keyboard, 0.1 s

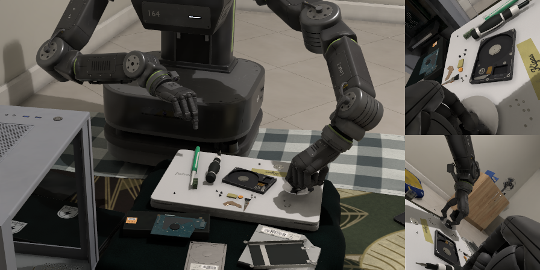R -6 589 1297, 36 85 -39, 58 -53 -62, 0, tips 18 37 67, 14 41 105, 5 36 62, -8 34 56, -19 32 50. L 230 646 1113, 6 100 4, 97 -6 21, 2, tips 15 -29 90, 15 -51 91, 5 -37 60, -8 -34 53, -18 -34 48. Camera 891, 1 43 90, 100 -2 0

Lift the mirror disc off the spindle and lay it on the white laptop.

L> f4 little 0 1 1
